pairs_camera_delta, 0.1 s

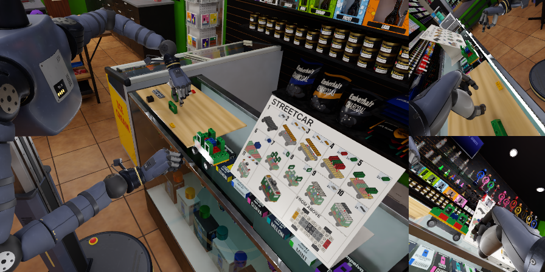R -74 88 917, 77 19 61, 45 -84 -31, 0, tips 21 44 80, 18 47 124, 6 43 74, -10 40 66, -22 39 60. L -113 -152 1206, 0 82 57, -51 -49 71, 25, tips 15 -19 124, 15 -75 125, 6 -43 74, -10 -40 66, -21 -39 60. Base. Camera 674, 0 -82 -58

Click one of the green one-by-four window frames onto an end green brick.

R: position x=+0 y=+0 z=+0 thumb thumb_x=+0 thumb_y=+1 thumb_z=+0 index index_x=+0 index_y=+0 index_z=+0 middle middle_x=+0 middle_y=+0 middle_z=+0 ring ring_x=+0 ring_y=+0 ring_z=+0 little little_x=+0 little_y=+0 little_z=+0 | L: position x=-18 y=-16 z=+39 rotation rx=+0.1 ry=-0.1 rz=+0.2 grip=+1 thumb thumb_x=+0 thumb_y=+0 thumb_z=+0 index index_x=+0 index_y=+0 index_z=+0 middle middle_x=+0 middle_y=+0 middle_z=+0 ring ring_x=+0 ring_y=+0 ring_z=+0 little little_x=+0 little_y=+0 little_z=+0 | base forward=+0 left=+0 turn_left=+0.0
